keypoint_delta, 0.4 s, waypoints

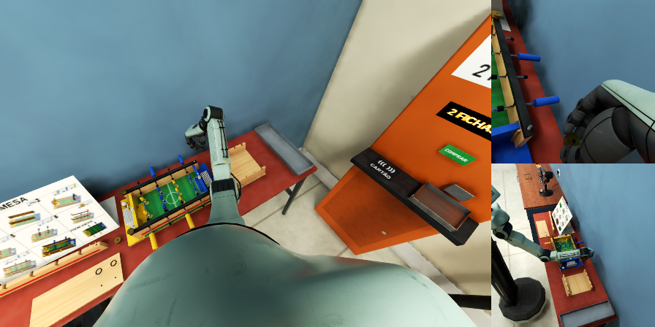R -261 672 609, -1 100 0, -94 -1 34, 16, tips 19 38 148, 30 71 149, 8 75 150, -13 51 67. Base. Head -23 54. Camera 815, 0 80 59, 100 0 0

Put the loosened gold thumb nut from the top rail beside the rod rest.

R505502516486500500520501501t501513496i499496499m500492497r500499500 B500500500
